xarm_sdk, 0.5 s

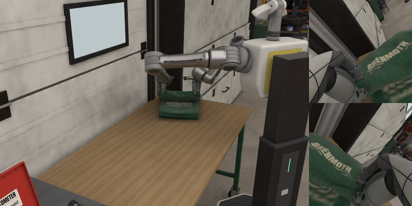R 561 147 956, 15 -9 -98, 85 -50 18, 5, tips 17 40 134, 25 61 135, 7 62 135, -11 57 132. L 673 336 956, 15 -9 -98, -85 50 -18, 5, tips 17 -43 133, 25 -63 135, 6 -65 135, -12 -59 131. Base. Camera -1204 1226 1697, 85 -37 -37, -40 -91 -1
right.set_servo_cartesian([560.8, 146.6, 956.4, 169.7, 0.0, 59.6])
right.set_gripper_position(41)
right.move_thumb(16.9, 40.4, 133.9)
right.move_index(25.0, 61.4, 135.2)
right.move_middle(6.9, 61.9, 134.8)
right.move_ring(-11.1, 57.0, 131.7)
left.set_servo_cartesian([672.6, 335.7, 955.6, -169.9, 0.1, -120.4])
left.set_gripper_position(38)
left.move_thumb(17.4, -42.8, 132.9)
left.move_index(25.0, -62.8, 135.1)
left.move_middle(6.1, -64.6, 135.5)
left.move_ring(-11.8, -58.9, 131.0)
base.move(0.0, 0.0, 0.0)

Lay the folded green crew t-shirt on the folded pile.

right.set_servo_cartesian([536.5, 159.2, 934.6, 167.0, -0.1, 59.6])
right.set_gripper_position(0)
right.move_thumb(18.7, 56.2, 128.0)
right.move_index(23.0, 51.6, 131.4)
right.move_middle(6.6, 57.8, 133.0)
right.move_ring(-11.1, 55.7, 131.2)
left.set_servo_cartesian([649.2, 348.4, 933.7, -167.2, -0.1, -120.6])
left.set_gripper_position(0)
left.move_thumb(18.3, -55.1, 128.4)
left.move_index(23.2, -53.4, 132.2)
left.move_middle(6.7, -59.3, 132.9)
left.move_ring(-11.8, -57.9, 131.0)
